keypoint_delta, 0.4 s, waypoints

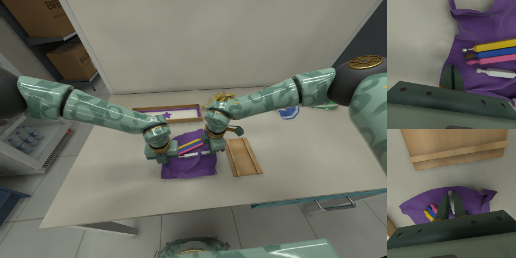R 77 482 300, 0 100 0, 19 0 -98, 12. L -111 496 252, 0 100 0, 100 0 9, 4. Base. Head -6 49. Camera 1309, 0 75 66, 100 0 0

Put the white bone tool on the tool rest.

R511499503502499487497499511 L500504500504499499495499499 B500500500
